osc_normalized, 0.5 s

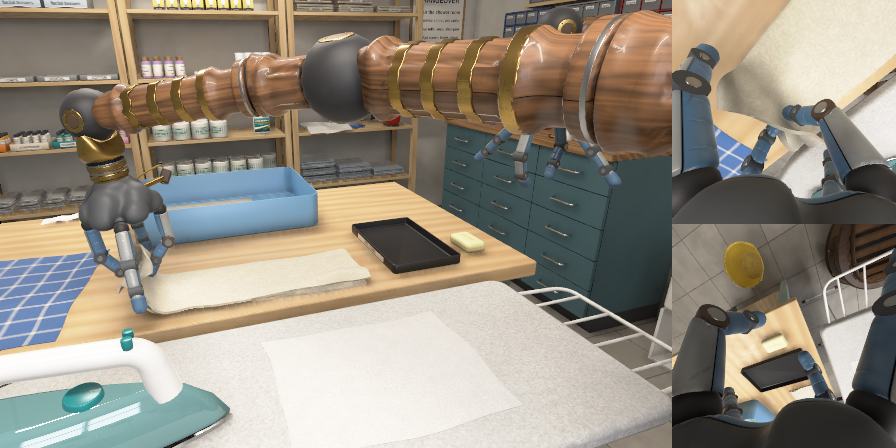R 678 -71 182, 0 0 -100, -34 94 0, 75, tips 0 -47 179, 146 0 158, 0 47 179, -146 0 158. L 745 726 64, 4 -12 -99, 0 -99 12, 4, tips 0 10 175, 115 0 177, 0 -13 175, -120 0 176. Camera -67 622 424, 89 -29 -35, -32 -95 -2

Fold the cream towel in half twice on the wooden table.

[-0.001, 0.001, 0.000, 0.000, 0.000, 0.000, 0.23, 0.000, 0.000, 0.000, 0.000, 0.000, 0.000, 0.000, 0.000, 0.000, 0.000, 0.000, 0.000, -0.007, -0.399, 0.362, 0.133, 0.045, -0.011, 1.00, 0.000, 0.000, 0.000, 0.000, 0.000, 0.000, 0.000, 0.000, 0.000, 0.000, 0.000, 0.000]
